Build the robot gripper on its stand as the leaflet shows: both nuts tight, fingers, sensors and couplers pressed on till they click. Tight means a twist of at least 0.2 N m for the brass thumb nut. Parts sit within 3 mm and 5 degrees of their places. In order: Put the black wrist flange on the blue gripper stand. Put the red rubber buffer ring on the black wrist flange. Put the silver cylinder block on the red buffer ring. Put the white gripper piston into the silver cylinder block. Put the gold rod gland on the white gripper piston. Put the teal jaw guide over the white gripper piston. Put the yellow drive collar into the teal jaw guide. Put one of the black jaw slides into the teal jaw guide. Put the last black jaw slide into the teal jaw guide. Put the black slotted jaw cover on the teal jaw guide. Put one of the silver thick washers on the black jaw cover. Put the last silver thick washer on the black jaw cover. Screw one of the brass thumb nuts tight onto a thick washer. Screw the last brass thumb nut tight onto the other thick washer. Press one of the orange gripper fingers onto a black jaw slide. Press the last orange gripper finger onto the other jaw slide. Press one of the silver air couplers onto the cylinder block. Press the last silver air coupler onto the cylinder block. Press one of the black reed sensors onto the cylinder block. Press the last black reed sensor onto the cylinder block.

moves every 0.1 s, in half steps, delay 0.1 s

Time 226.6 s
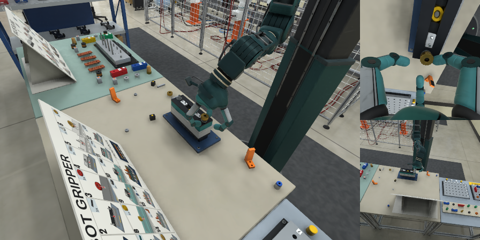C543 R533615365500600500595500531046t500468636i527515636m472516636e591559425

R528502544i498499499
R496500531i503502501
R481500525i504502502
R482502529
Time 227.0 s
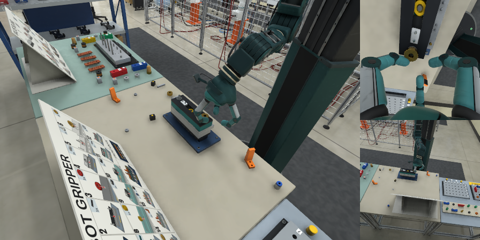C543 R536615369499600500595501531046t500468636i526515636m472516636e595559430

R482502538i502501501
R486502546
R493504553
R502506548
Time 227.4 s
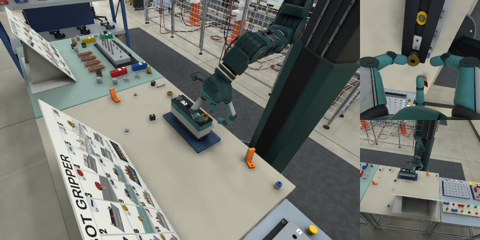C543 R533615374499600500595501531052t500461638i528516636m472516636e597559432

R479504535t500508497
R449502518t500507498
R459500494t500501500
R489500474
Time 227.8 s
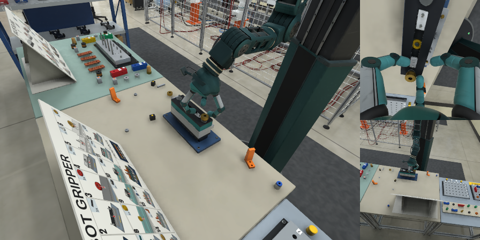C543 R525615380501600500595499530047t500469636i528516636m471517636e594559429

R501498466
R495498464t500499500
R485498462
R473498470
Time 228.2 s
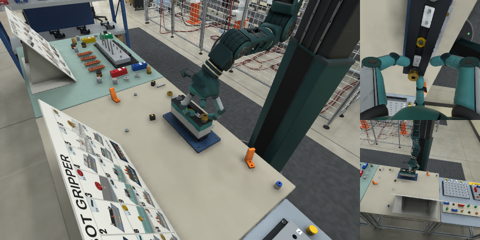C543 R526615375500600500595500532050t500468636i528516636m468518638e592559427

R470502488500502500500m504497499
R474502505m505497499
R484498513m504498499
Rm501499499
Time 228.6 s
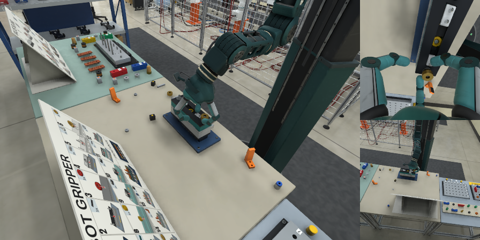C543 R521615372500600500595500531047t500468636i528516636m472516637e588559424

hold
hold
R507504477
R522504446
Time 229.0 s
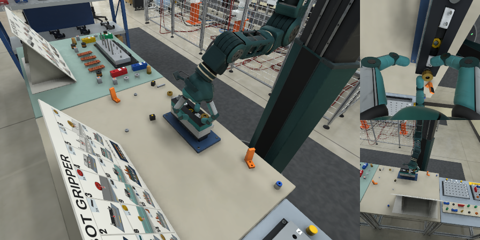C543 R521615370500600500595500531048t500468636i528516636m472516636e588558423

R527500461
R526500493
R529502503
R531502498
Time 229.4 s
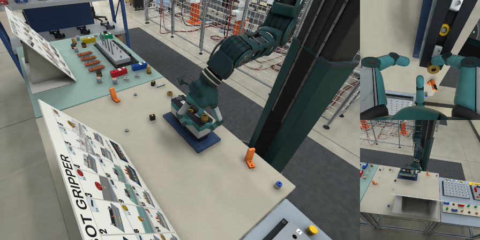C543 R524615367500600500595500531049t500468636i530517637m472516636e588558423

R532500489
R533500483i497498498
R530502473i496498498
R529500475i495497498
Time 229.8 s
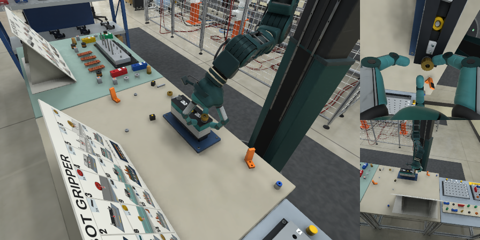C543 R529616366500600500595500531051t500468636i533519638m472516636e589558423

R539498505i493496497
R546500540i492495497
R524502547i498499500
R493502534i501501501
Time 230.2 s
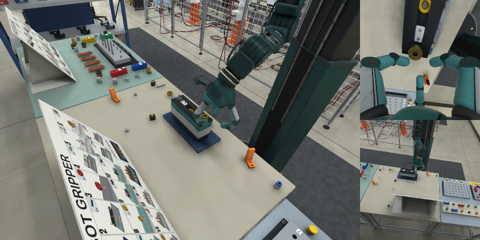C543 R537615369499600500595501531046t500468636i525515635m472516636e595559430

R481502527
R482502529i502501501
R483504536
R488504545
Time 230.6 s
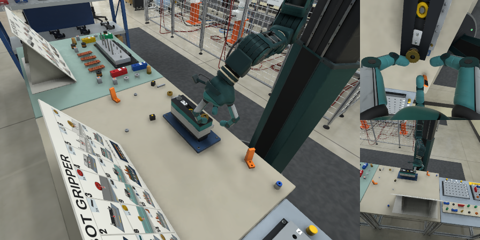C543 R535615369499600499595501532049t500466637i527516636m472516636e595559430

R499504551
R505504545t500506499
R479504530t500508498
R449502514t500507498
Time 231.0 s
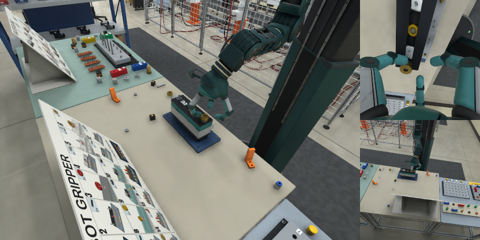C543 R531616379500600499595500531047t500468637i528516636m472516636e597559432

R460502492t500502499
R490502477t500499500
R498498469m500500501
R493498465
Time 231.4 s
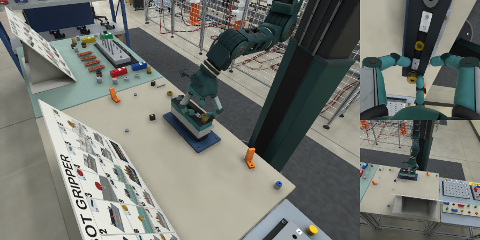C543 R526616379501600500595499532047t500469636i528516636m472516635e593559428

R485498464
R476500473m503498500
R472502489m505497499
R477502499m506497498
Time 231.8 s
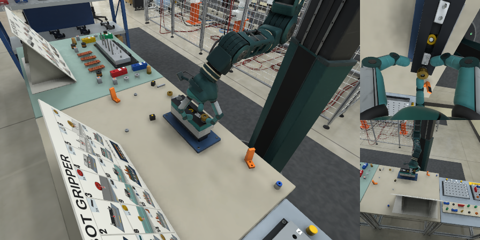C543 R522616372500600501595500531050t500468636i529517636m470517638e590559425

R496500477
R513502451m502499499
R518504466i497498499m499500500
R516502498
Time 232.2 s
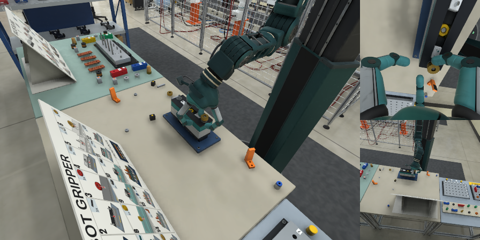C543 R523615365499600501595501531051t500468636i534520638m473515636e587558421

R524504505i493496498
R529504503i492496498
R532502496i492495498
R529502486
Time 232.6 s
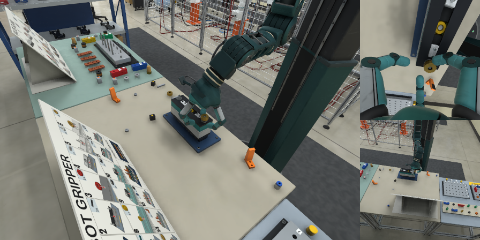C543 R527616367500600500595500531049t500468636i530517637m473516636e589559423

R528502475i493496498
R531502472
R545500496
R553498530i491495497
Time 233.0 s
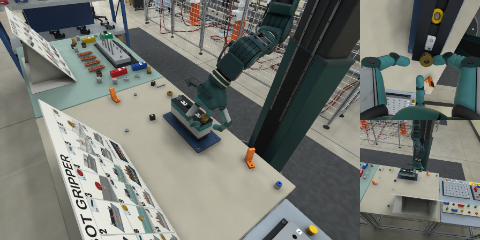C543 R532616365500600500595500531046t500468636i527515636m473516636e591559425

R530502542i498499499
R496502531i503502501
R481502525
R481502531i503502501
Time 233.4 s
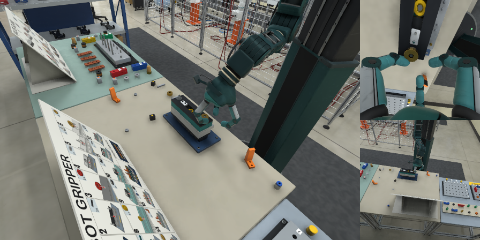C543 R536616369499600500595501532045t500468636i526515636m473516636e595559430

R482502538t500499500i502501501
R486502546t500499500
R495504554
R502506548t500506498
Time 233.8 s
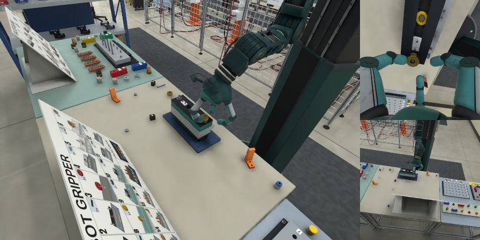C543 R533616374499600499595501532052t500461638i528516636m473516636e597559432

R478504534t500509498
R450502517t500507498
R462502493t500502499
R490502477t500499500
